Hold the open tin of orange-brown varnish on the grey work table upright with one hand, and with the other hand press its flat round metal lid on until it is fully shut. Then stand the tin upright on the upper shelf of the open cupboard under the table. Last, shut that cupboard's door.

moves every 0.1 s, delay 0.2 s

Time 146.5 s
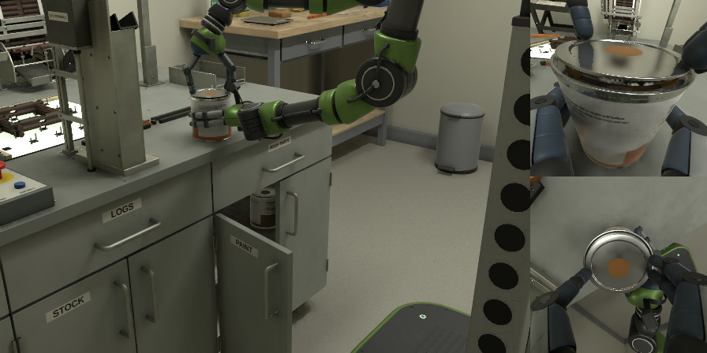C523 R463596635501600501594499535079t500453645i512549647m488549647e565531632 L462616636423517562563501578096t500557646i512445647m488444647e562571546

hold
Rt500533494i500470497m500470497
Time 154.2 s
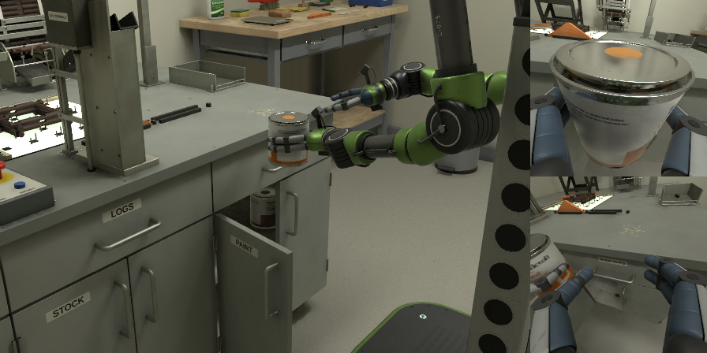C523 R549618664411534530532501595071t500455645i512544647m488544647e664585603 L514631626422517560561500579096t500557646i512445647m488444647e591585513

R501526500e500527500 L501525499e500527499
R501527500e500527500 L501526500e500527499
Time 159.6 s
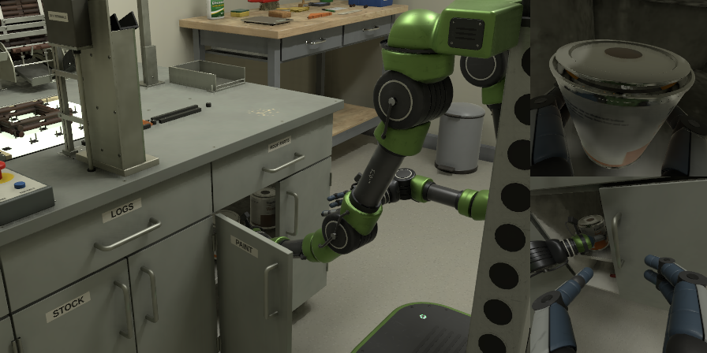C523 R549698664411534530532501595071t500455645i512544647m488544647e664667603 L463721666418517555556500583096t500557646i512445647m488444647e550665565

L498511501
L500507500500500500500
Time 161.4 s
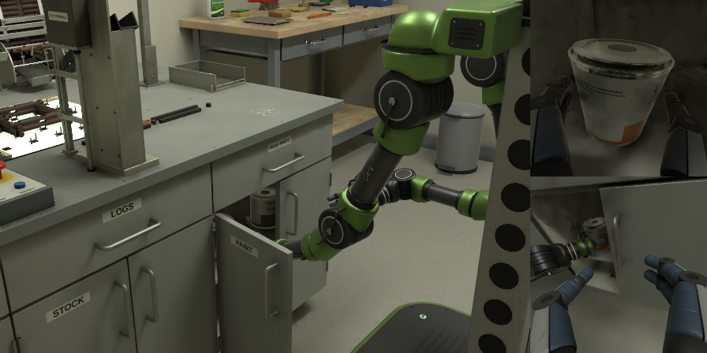C523 R549698664411534530532501595071t500455645i512544647m488544647e664667603 L467724664418517555556500583126t500575645i512427647m488428647e548664568

L546488461499500498500
L546486457499500498500
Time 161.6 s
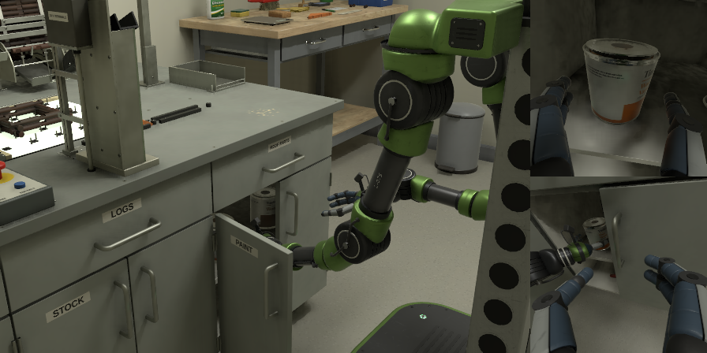C523 R549698664411534530532501595071t500455645i512544647m488544647e664667603 L474723659418518555556500583126t500574646i512427647m488427647e556669559

L547484455498501497500
L547483454498501497500
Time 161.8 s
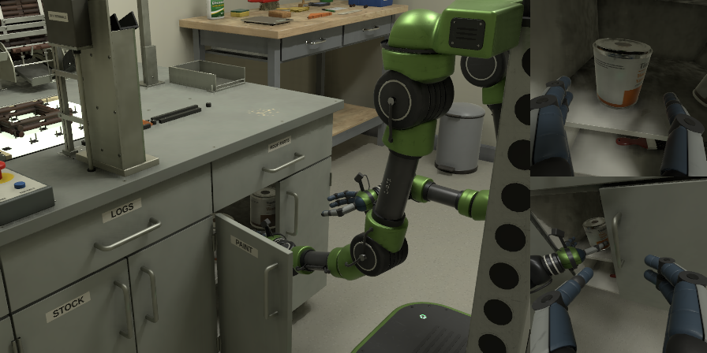C523 R549698664411534530532501595071t500455645i512544647m488544647e664667603 L482721652419520555556500583126t500574646i512427647m488427647e564671550

L546483454498501496500
L543485456498500497500
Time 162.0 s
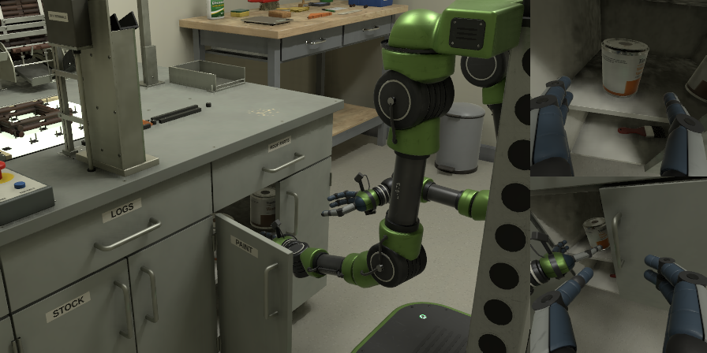C523 R549698664411534530532501595071t500455645i512544647m488544647e664667603 L490719645419522555556500583126t500574646i512427647m488427647e573672540

L536487464498500497500
L527490473
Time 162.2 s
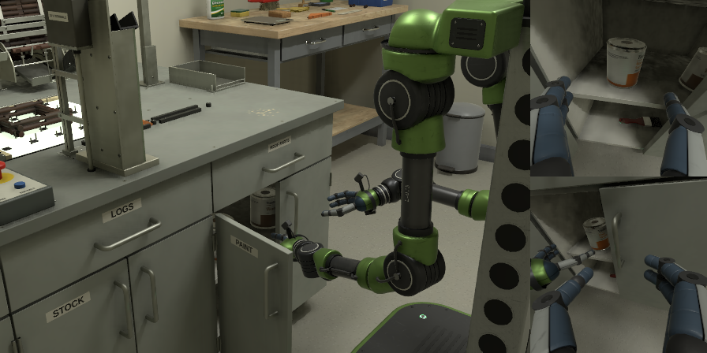C523 R549698664411534530532501595071t500455645i512544647m488544647e664667603 L498716637420525555557500583126t500574646i512427647m488427647e580672530

L516493484
hold
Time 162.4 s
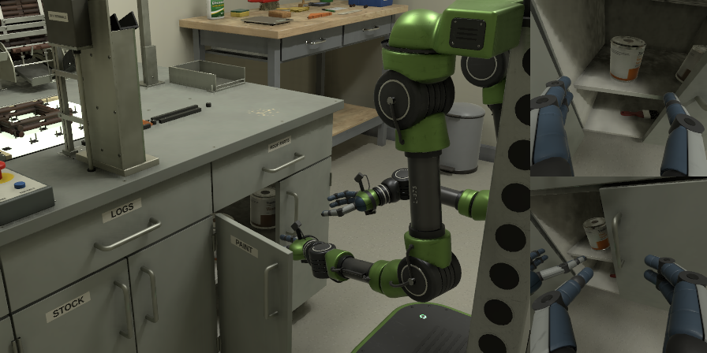C523 R549698664411534530532501595071t500455645i512544647m488544647e664667603 L504714631421527554557500582126t500574646i512427647m488427647e586670522

hold
hold
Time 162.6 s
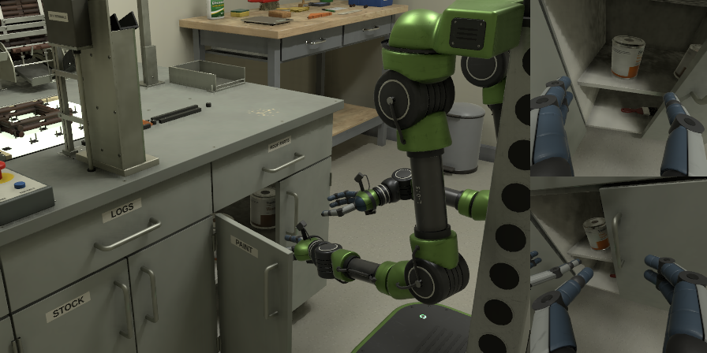C523 R549698664411534530532501595071t500455645i512544647m488544647e664667603 L507713628421527554557500582126t500574646i512427647m488427647e589669518

hold
hold
L500500500
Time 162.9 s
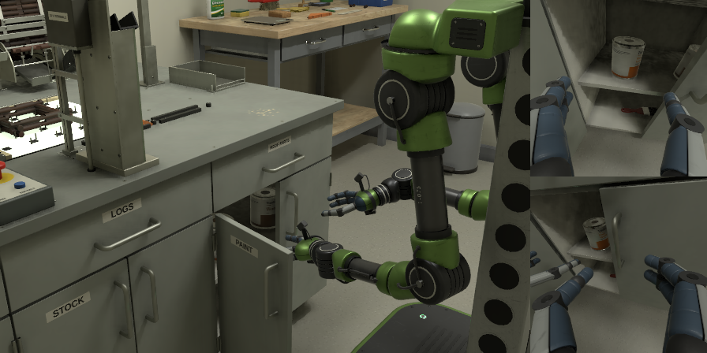C523 R549698664411534530532501595071t500455645i512544647m488544647e664667603 L507713628421527554556500583126t500574646i512427647m488427647e589669517

L500501500
hold
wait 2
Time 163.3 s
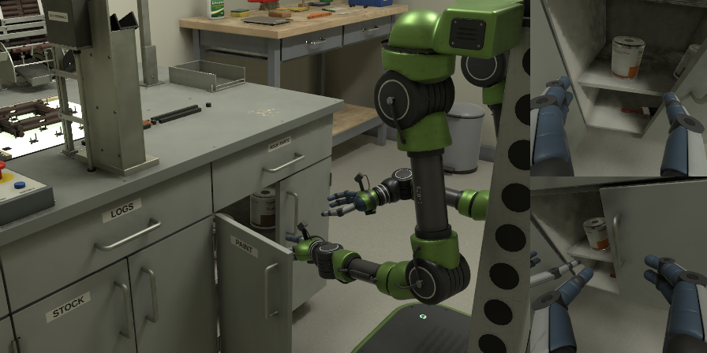C523 R549698664411534530532501595071t500455645i512544647m488544647e664667603 L507713628421527554557500583126t500574646i512427647m488427647e589669518

L502489498497500495500t500496500i500503500m500504500
L503478495495499491500t500495500i500504500
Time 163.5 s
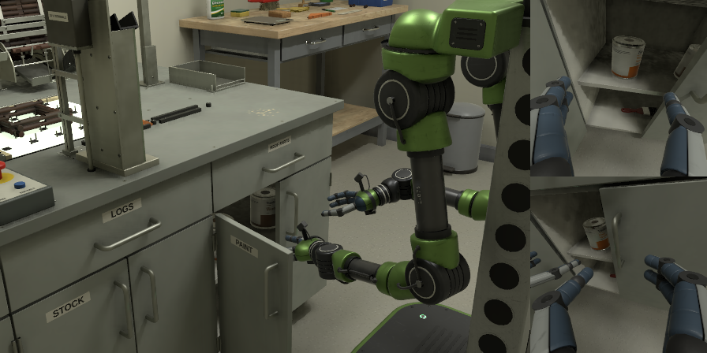C523 R549698664411534530532501595071t500455645i512544647m488544647e664667603 L507713628421527554557500583126t500574646i512427647m488427647e589669518

L504468492492497487500t500495500m500504500
L504464490491495486500t500496500i500503500m500504500
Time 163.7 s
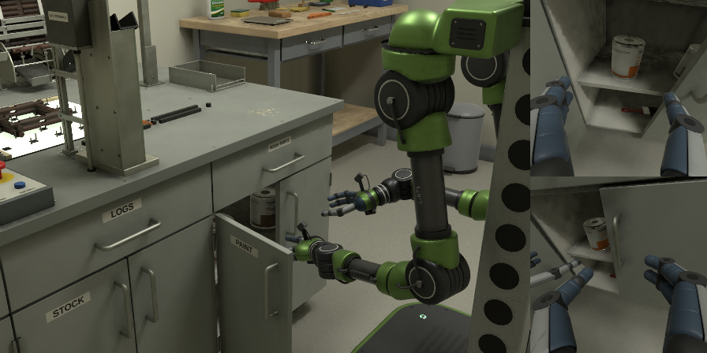C523 R549698664411534530532501595071t500455645i512544647m488544647e664667603 L507713628421528554557500582126t500573646i512428647m488428647e589669517

L504462488490494485500t500495500i500503500m500504500
L503455486489493481500i500503500m500504500
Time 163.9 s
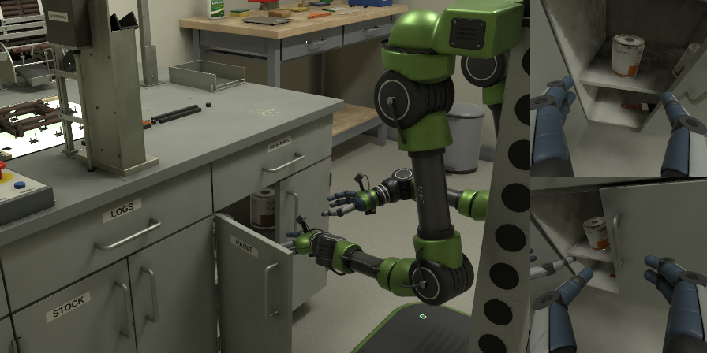C523 R549698664411534530532501595071t500455645i512544647m488544647e664667603 L508708627423536553556499583121t500569646i512431647m488431647e591668516

L501446481487490476500t500496499i500503499m500503499
L497442476487484471500t500496499i500503499m500503499
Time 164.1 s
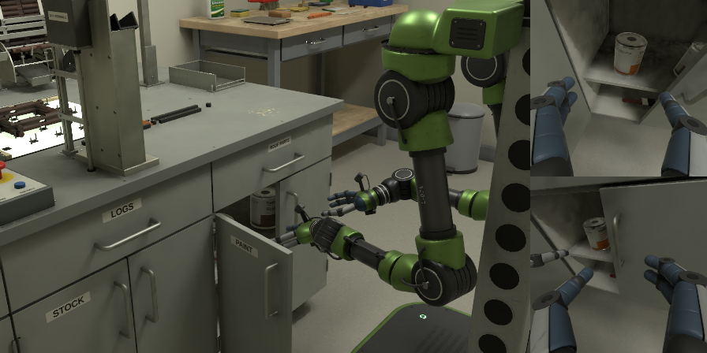C523 R549698664411534530532501595071t500455645i512544647m488544647e664667603 L509702625425545548554499584116t500567646i512433647m488434647e591667514

L493443472487479469500t500495500i500503500m500504500
L488450471489474468500t500494500i500504500m500505500
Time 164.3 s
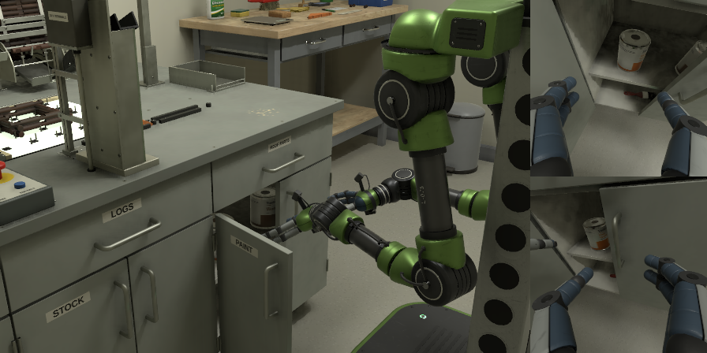C523 R549698664411534530532501595071t500455645i512544647m488544647e664667603 L510694623430557542551498586111t500564646i512435647m488436647e591668515

L484457471491472469500t500494500i500505500m500505500
L479465468492471471500t500494500m500505500
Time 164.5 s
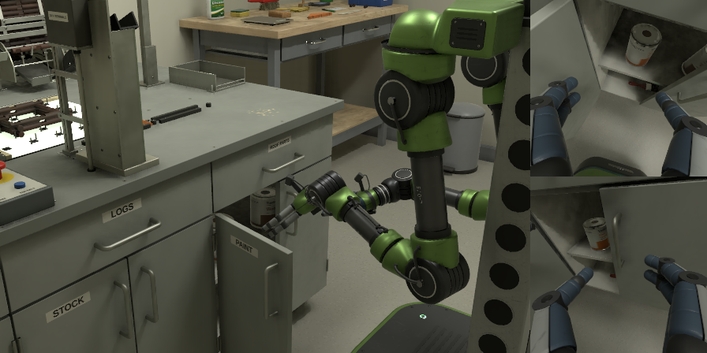C523 R549698664411534530532501595071t500455645i512544647m488544647e664667603 L509684618437572530541497591107t500561645i512437647m488438646e588670521

L475470463494471473500t500494500i500504500m500505500
L471477456495474477500t500494500i500505500m500505500
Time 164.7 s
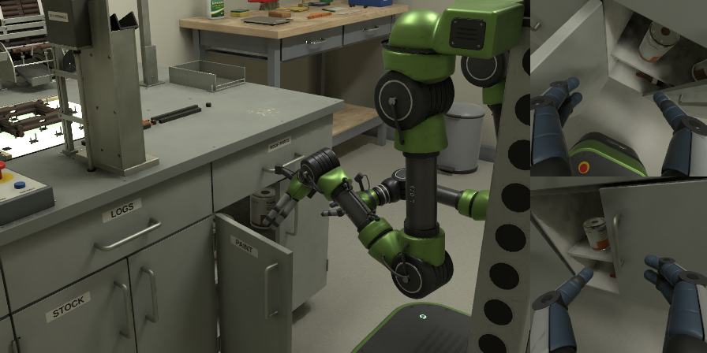C523 R549698664411534530532501595071t500455645i512544647m488544647e664667603 L507677613448583517525496597100t500558645i512439647m488441647e582672530

L467483449498478481500t500494500i500505500m500505500
L464490444499482485500t500494500i500505500m500505500
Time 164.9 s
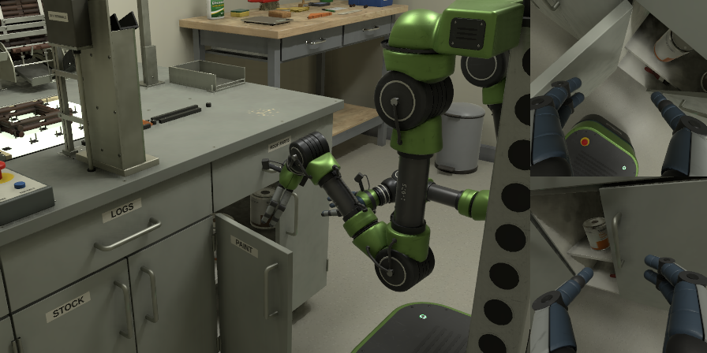C523 R549698664411534530532501595071t500455645i512544647m488544647e664667603 L503672607460591506508497600094t500554645i512442647m488444647e574672538

L462494441500485488500t500494500i500505500m500505500
L464503443500487490500t500494500i500505500m500505500
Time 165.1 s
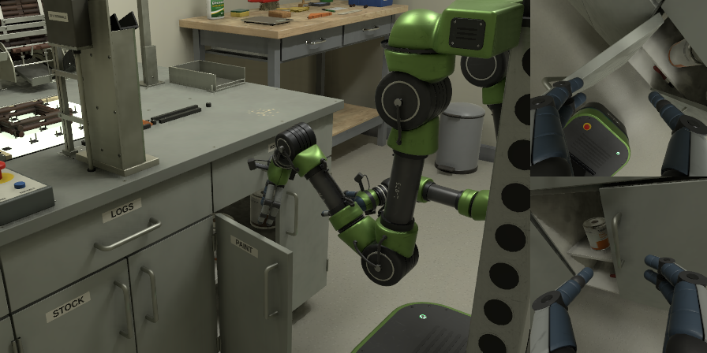C523 R549698664411534530532501595071t500455645i512544647m488544647e664667603 L498669599471596500494498600088t500551645i512445647m488447647e568672543

L467514448500489492500t500494500i500505500m500505500
L476528461500492494500t500495500i500505500m500505500
